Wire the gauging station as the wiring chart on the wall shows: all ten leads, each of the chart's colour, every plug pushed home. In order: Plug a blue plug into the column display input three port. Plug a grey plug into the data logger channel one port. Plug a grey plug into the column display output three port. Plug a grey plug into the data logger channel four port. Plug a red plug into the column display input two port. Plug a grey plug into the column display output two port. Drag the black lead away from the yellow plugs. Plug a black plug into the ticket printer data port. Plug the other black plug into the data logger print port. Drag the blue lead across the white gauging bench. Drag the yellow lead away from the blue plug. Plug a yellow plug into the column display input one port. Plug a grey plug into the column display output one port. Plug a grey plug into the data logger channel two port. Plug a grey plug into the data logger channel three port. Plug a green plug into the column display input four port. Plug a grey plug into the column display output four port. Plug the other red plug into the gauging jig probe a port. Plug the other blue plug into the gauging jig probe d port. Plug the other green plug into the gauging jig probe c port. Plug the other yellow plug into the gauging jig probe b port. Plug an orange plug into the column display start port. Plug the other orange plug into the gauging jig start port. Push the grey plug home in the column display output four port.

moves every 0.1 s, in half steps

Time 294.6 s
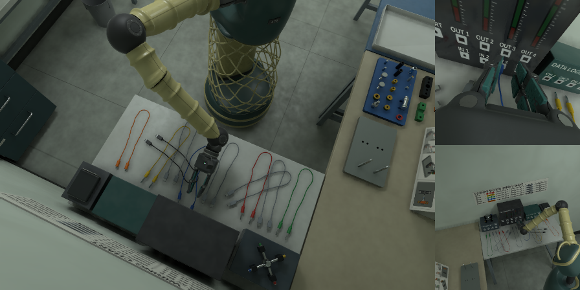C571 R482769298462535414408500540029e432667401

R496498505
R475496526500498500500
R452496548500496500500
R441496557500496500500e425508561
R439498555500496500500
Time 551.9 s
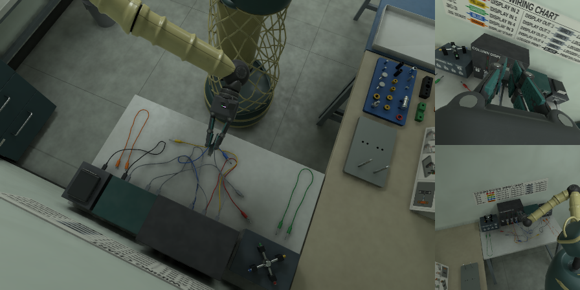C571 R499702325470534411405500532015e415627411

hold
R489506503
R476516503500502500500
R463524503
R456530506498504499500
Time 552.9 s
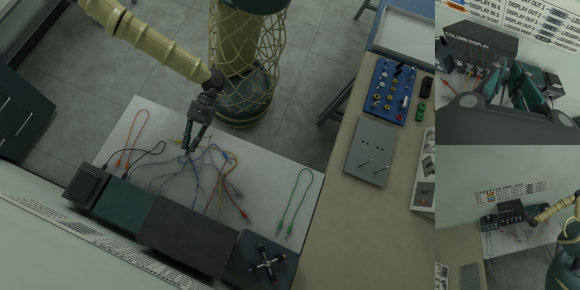C571 R477716327465534412407500537015e401642424

R424548510
R426550511500504500500
R426554511500504500500
R434562505
R441568501
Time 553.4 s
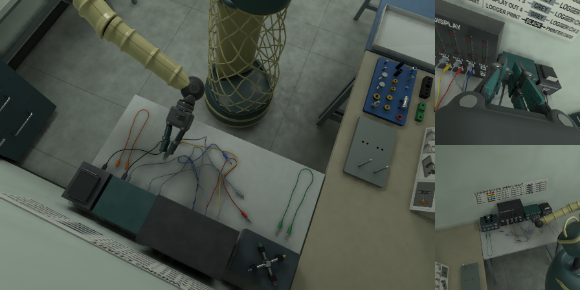C571 R457731329462533414408500540015e390657438

R444572500
R446572500
R447568503
R449566501
R452562500
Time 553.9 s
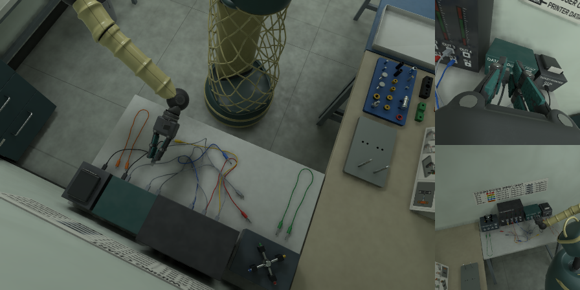C571 R442750328462533414408500540015e388662441

R456558499
R458556500
R463552497
R469548491
R474546484
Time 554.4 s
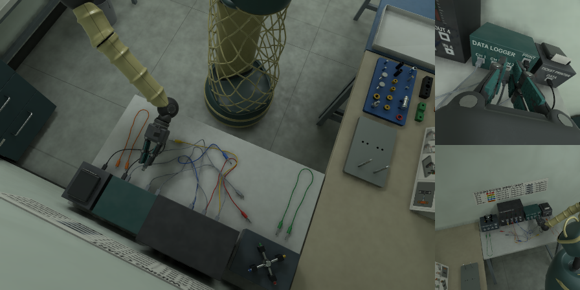C571 R431765327462533413408500540015e392660434

R479544479
R484540478
R487532479
R489524480
R489516480
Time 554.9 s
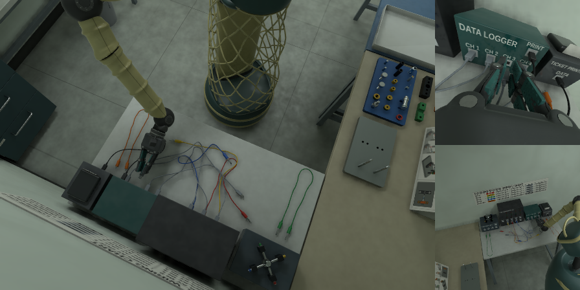C571 R426776321462533413408500540015e400658422

R489512480
R491506481
R493500483
R496498486
R495498490
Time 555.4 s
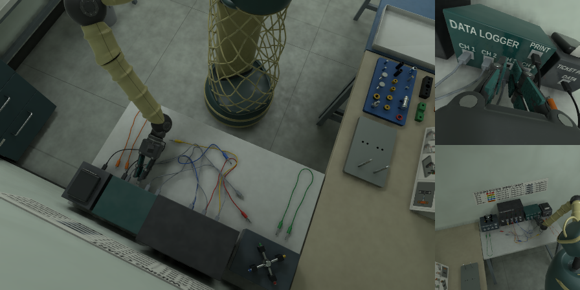C571 R424777316462533414408500540015e403658418

hold
hold
hold
hold
hold
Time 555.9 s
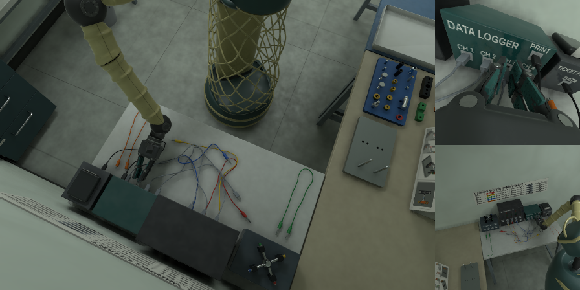C571 R423777315462533414408500540015e403658418

hold
R499498498
R498500493
R498500493
R498498493
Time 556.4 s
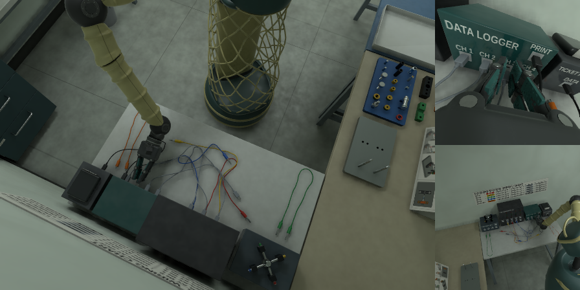C571 R422778314462533414408500540015e404658417

R498498493
R500498494
hold
hold
R498496493
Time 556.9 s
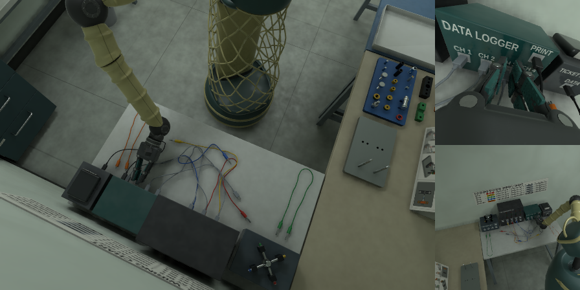C571 R422778313462534414408500540015e404658416

R497496489
R496498486
R496498486
R495498484
R493498481
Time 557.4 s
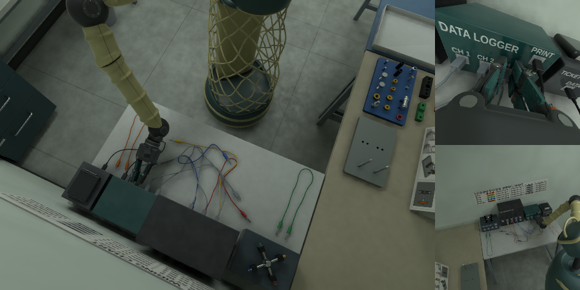C571 R421778311462534414408500540015e405658416

hold
hold
R498498493
R499498498
R502498501
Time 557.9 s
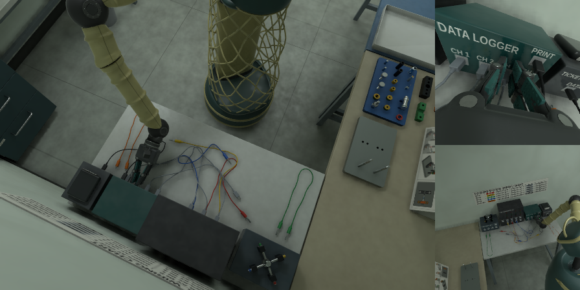C571 R421778310462534414408500540015e405658416

R503498505
hold
hold
R505496504500500500514
R505496504500500500512
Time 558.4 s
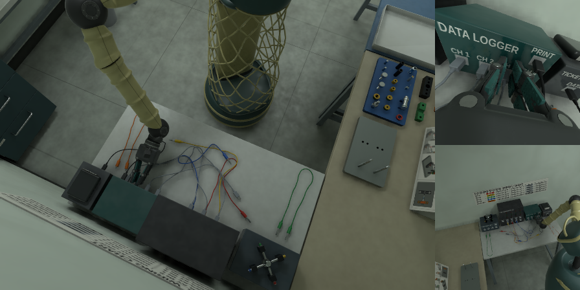C571 R421778310462533413408500540015e405658416

hold
hold
hold
hold
R508494509
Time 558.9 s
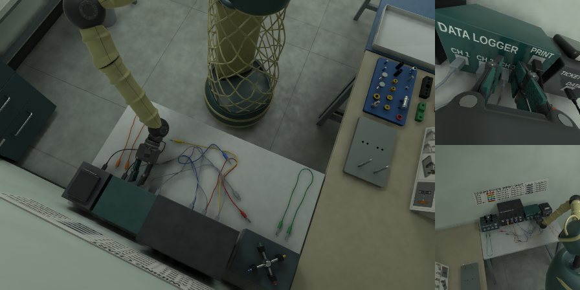C571 R421778311462533414408500540027e405658416

R511488518
R516480530
R519474539
R515478532e482498526
R508490515
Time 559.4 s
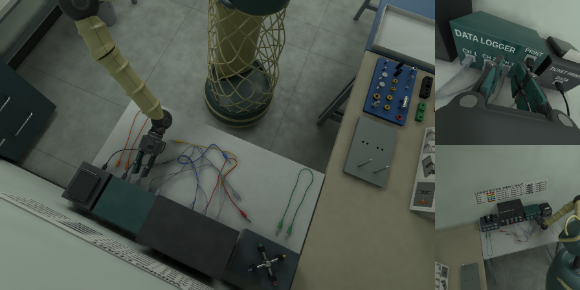C571 R425773318463533413408500540027e399657423

R504498501
hold
hold
hold
hold
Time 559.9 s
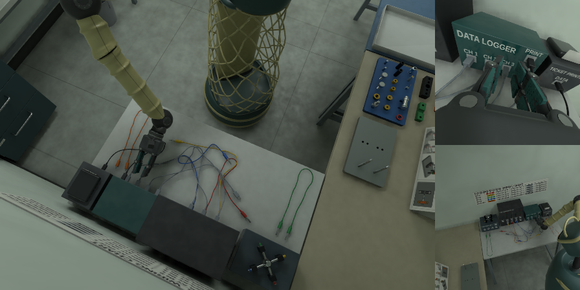C571 R425772319462533413408500540027e399657423

R496502499
R494502500
hold
hold
hold
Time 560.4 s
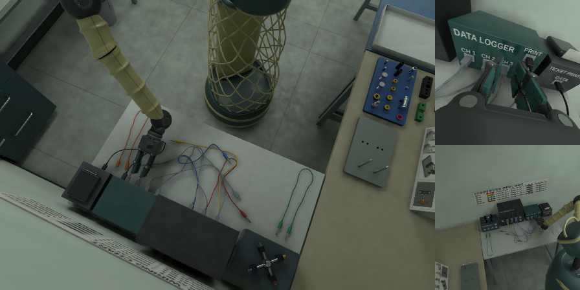C571 R424773318462533414408500540027e399657423

R519474518
R537450536
R546434548
R555430546
R574446525
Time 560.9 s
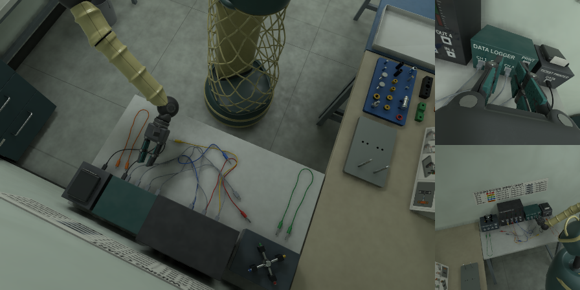C571 R434760328462534414408501540027e390660438

R594468500499500502500
R608482481
R616488475
R616486477
R614486476
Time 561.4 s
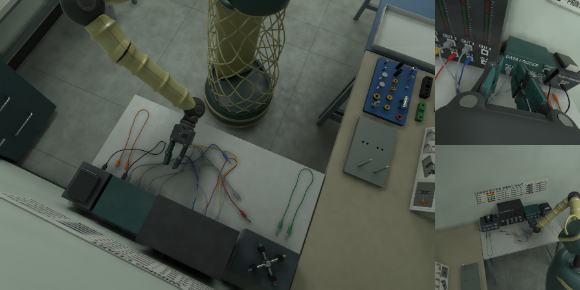C571 R462755323462533414408500540027e409649412

R613488474
R607492470502500499500
R604492469
R599492472e586490436
R594496472
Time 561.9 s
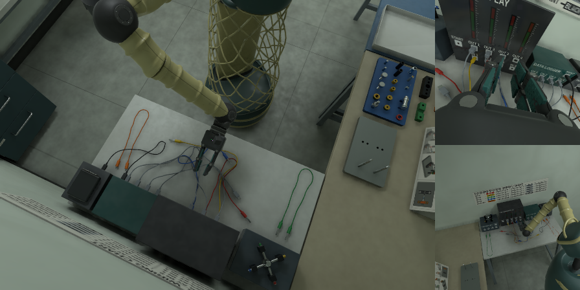C571 R491752315462534414409500540027e432645392

R597498469
R605502463
R607504457500502500500
R602510454
R596514452500502500500
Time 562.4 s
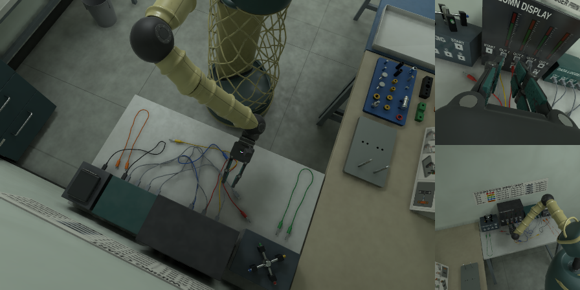C571 R518754304461534415409500542027e458648379

R592518451
R594516451500502500500
R594514453
R589514456501502498500
R582512456
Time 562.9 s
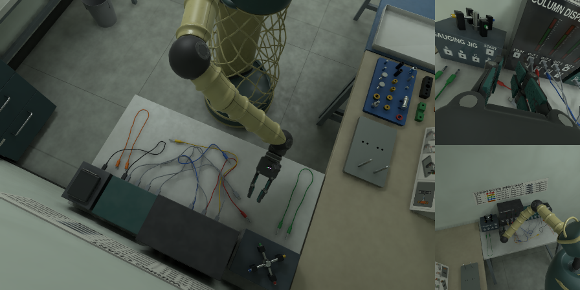C571 R543759291458534416410500544027e482656371

R578512457
R572512461500500500500
R569510465
R565508465500500500500
R561508466
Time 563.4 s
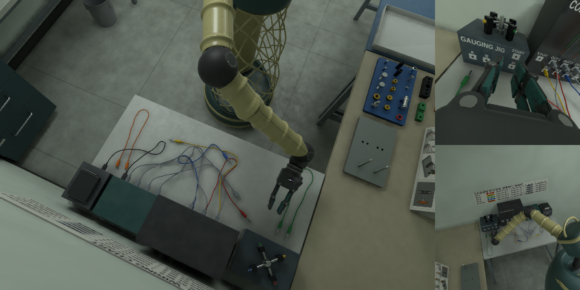C571 R562762281457534416411500545027e502663369

R557508469500500500500
R552510472
R542514473500500500500
R528522477
R512528481
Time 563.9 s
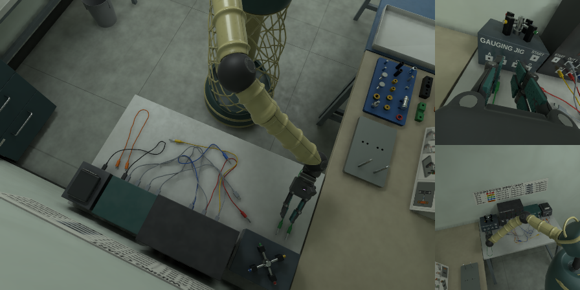C571 R573767274457535417411500546027e516671370

R499534483
R494536486
R493534488
R495528490
R495524490
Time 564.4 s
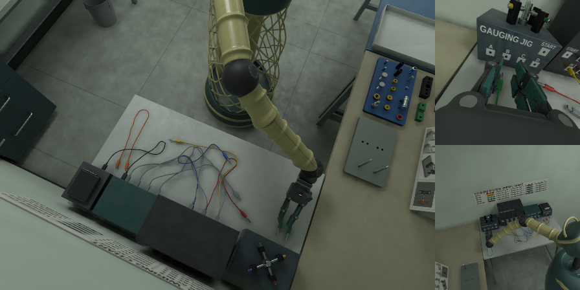C571 R572776270457535417411500546027e520679371

R496522493
R497520495
R499510496
hold
hold
hold
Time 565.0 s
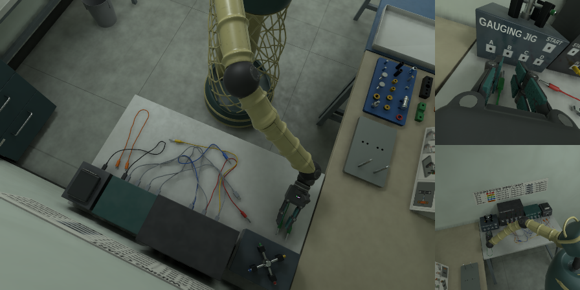C571 R571779269457535417411500546027e521683372

hold
hold
R502500501
R504498501
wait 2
R500500500
hold
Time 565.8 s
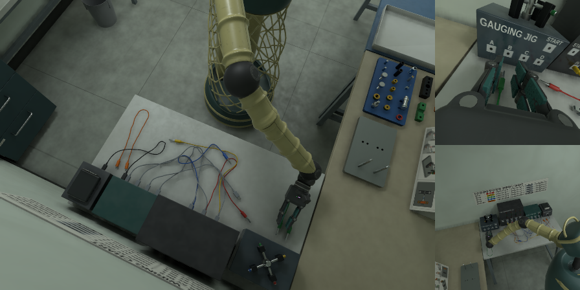C571 R572779269457535417411500546027e521683372

R500506500
R500514500
R502522501
R502522501
R502518501
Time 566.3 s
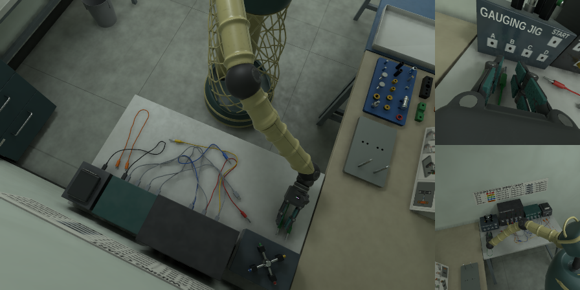C571 R572784269457535417411500546027e523686372

R502514501
R502512501
R500510500
R500508500
hold
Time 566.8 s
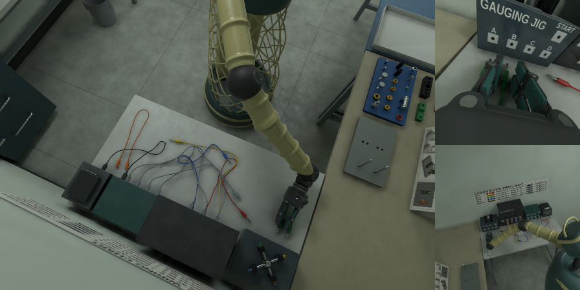C571 R572786268457535417411500546027e524689373

R501500502
R501500502500500500490
R500500500500500500480
R500500500
hold
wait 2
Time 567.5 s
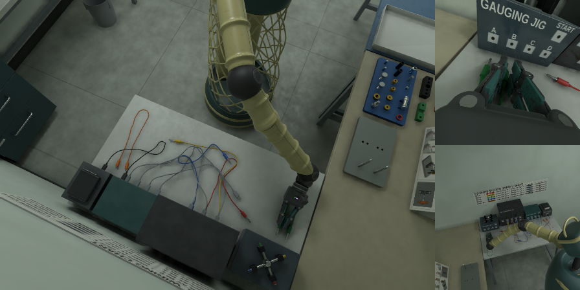C571 R572787269457534416411500546013e524689373

R500484500
R500470500
R498458506
R498454514
R496450526e476446489
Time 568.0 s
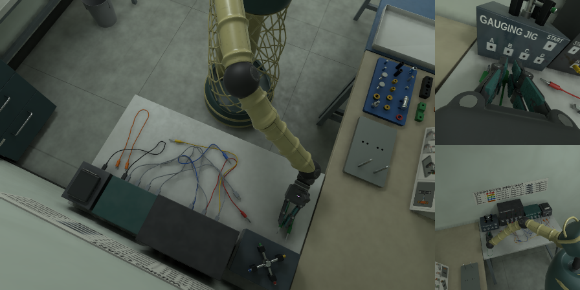C571 R572779270457534416411500545013e520682371

R492452539500496500500
R489454555499494502500
R483456568499494502500
R485460577500494500500
R484460579500492500500
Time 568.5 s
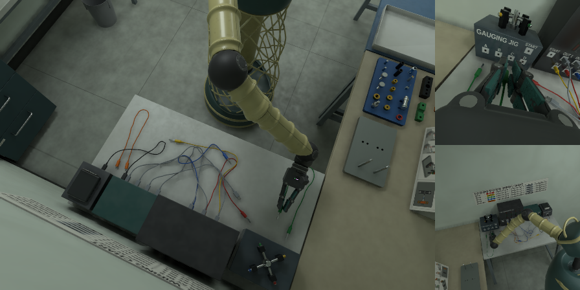C571 R569767286462534414408500540013e508666369

R484458579500492500500
R482458578500494500500
R482462580499494502500
R477466581499494502500
R472472579500494500500
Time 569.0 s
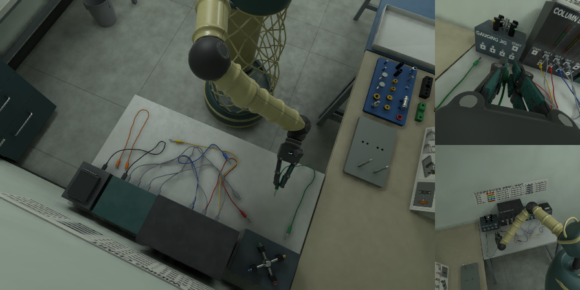C571 R564756307469534411406500533013e495654370

R466478577500494500500
R460486578499494502500
R455492578499496502500e460480507
R453494578500496500500
R453492578500496500500
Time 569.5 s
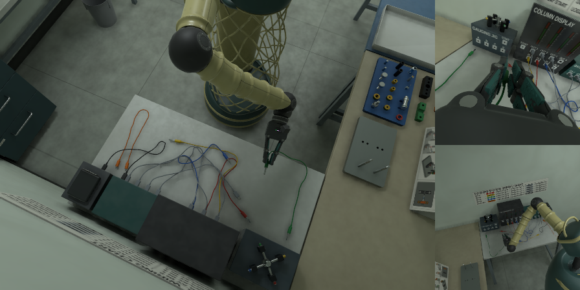C571 R553752328474535410404500527013e482648372

R453492578499496502500
R451494577499496502500
R453494578500494500500
R453492578500494500500e463492512
R449492572499496502500
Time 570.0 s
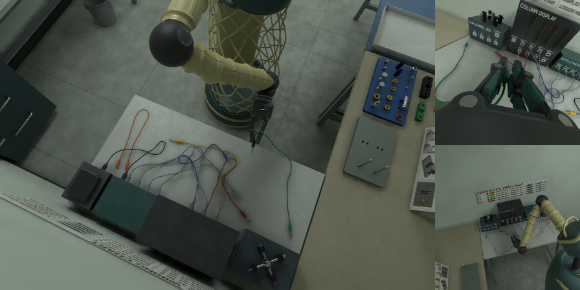C571 R540750349480535408402500522013e470646375

R442494566499498502500
R434496557
R428498551
R423500547500500500500e438496525
R420500544
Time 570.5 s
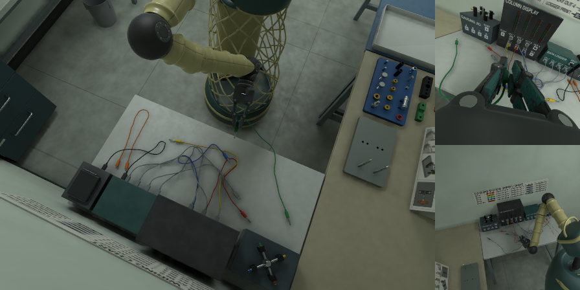C571 R522749364481535408402500520013e455645380

R424500537
R427500528
R433502507500504500500e446490534
R443506482500508500500
R452506458499510502500
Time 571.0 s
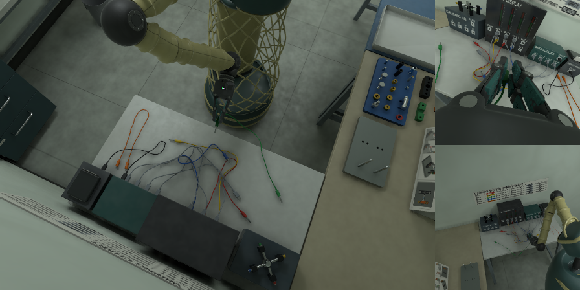C571 R503750368479535409403500523013e439642389

R459506443500510500500
R464508439500510500500
R468506440500510500500e486488510
R472506441500508500500
R475504446502508501500
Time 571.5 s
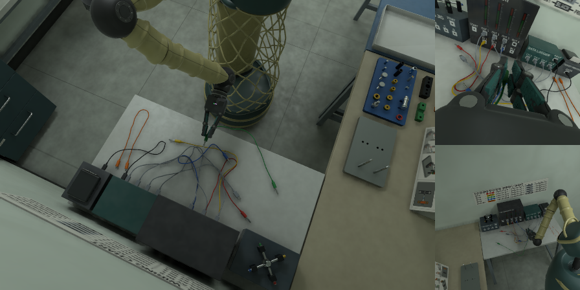C571 R493752352471534411405500531013e433640393

R477502451500508500500
R479504454500506500500
R479506458500506500500
R483504461500506500500
R485502466
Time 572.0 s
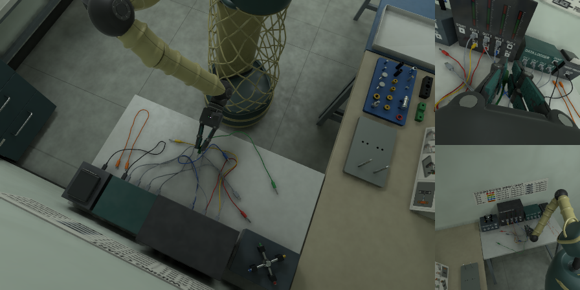C571 R487754339465534413407500537013e432640394

R486500471500504500500e502494501
R486502471501504498500
R487502473500504500500
R491500483
hold
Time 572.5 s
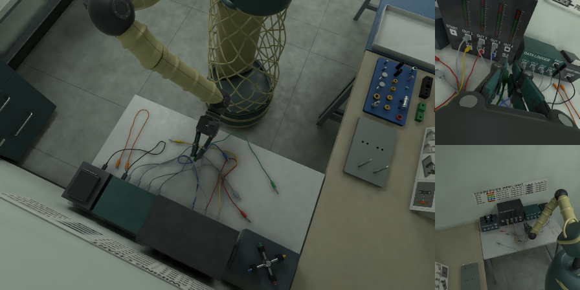C571 R483754332462534414408500540013e432640394

hold
hold
hold
R495506490
R488514478
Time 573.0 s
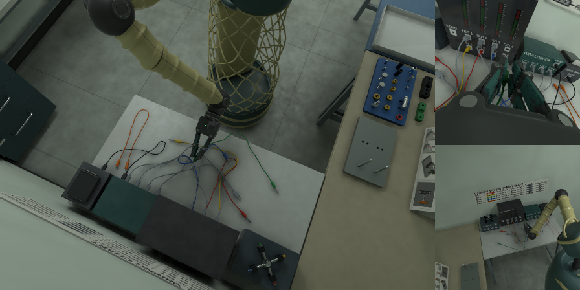C571 R483755331462534414408500540013e432640394

R485520466
R483522459
R481526454
R477528451
R475530451
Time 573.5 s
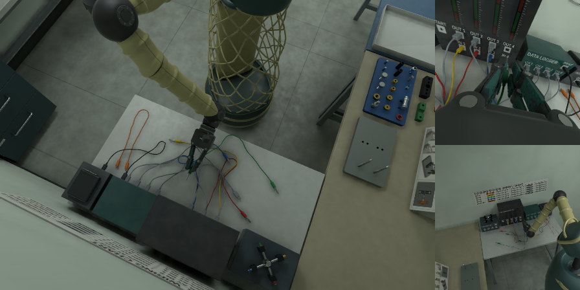C571 R478762319462534414409500540013e434644392

R479532454502500499500e517514486
R483536459
R490534465
R492534472
R494532473
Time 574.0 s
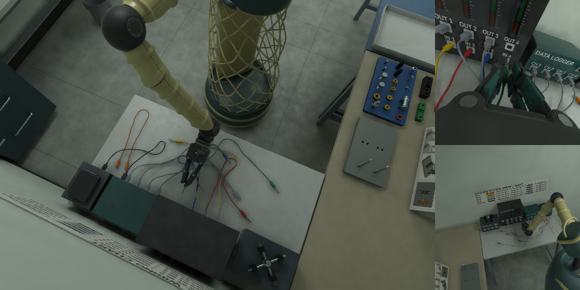C571 R473771308462535414409500541013e438649388

R493528475
R492524477
R494516479
R495512484
R495506484
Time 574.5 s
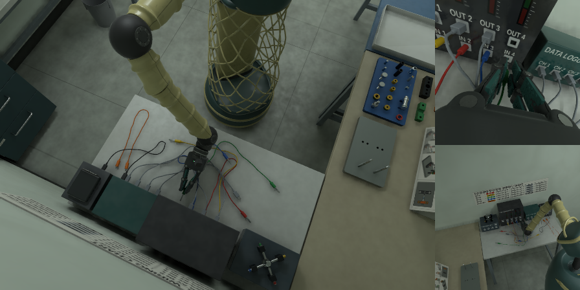C571 R471777302462535414409500541013e442653386

R496502486
R497500489
R497498491
hold
R500498500
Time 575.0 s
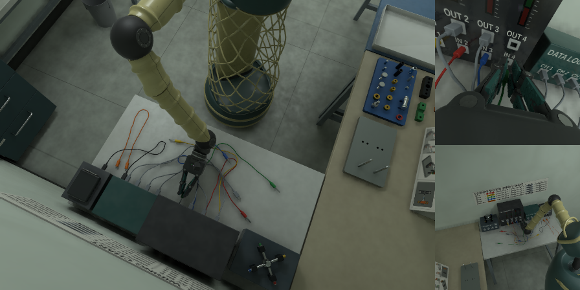C571 R470778299462535414409500540013e442654385

hold
hold
R499498498
R498498493
R498500493
R498500493
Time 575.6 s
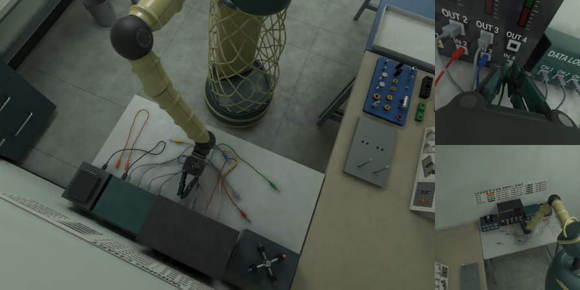C571 R469778298462535414409500540013e442654385

R498498493
R498498493
hold
hold
hold
R499498496
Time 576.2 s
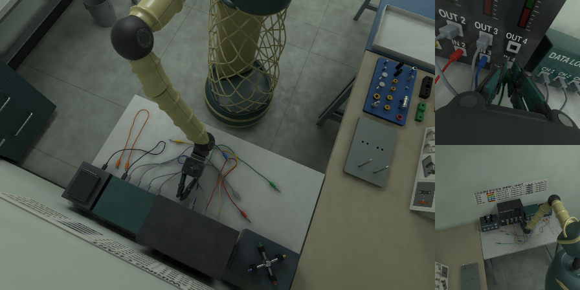C571 R469778296462535414409500540013e442654385

R495498490
R494500486
R495500488
R494498486
R493498483
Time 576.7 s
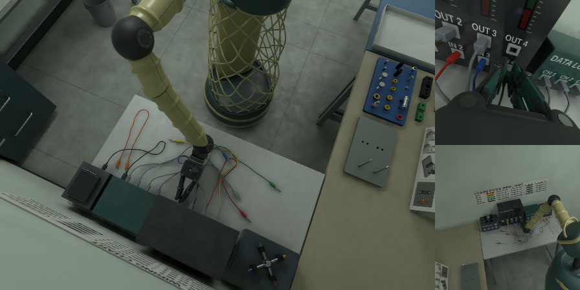C571 R467778293462536415409500540013e443655385

R493498483
R493498483
R490500478498500501500
R490500478
hold
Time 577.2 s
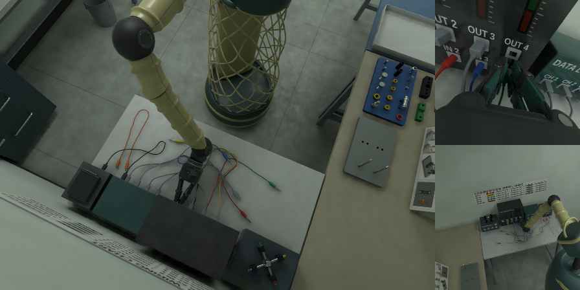C571 R466778290462536415408500540013e443655385

hold
R498500493
R499500498
R501498502
R503498505
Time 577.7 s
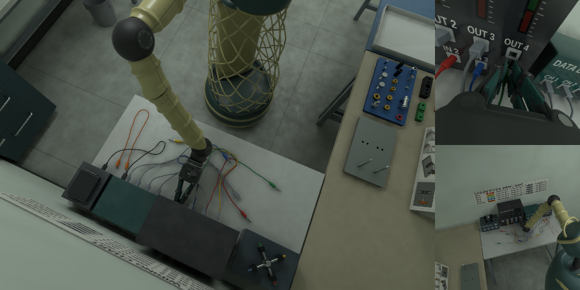C571 R466778290462535414408500540013e443655385

hold
hold
R503498505500500500515
hold
hold
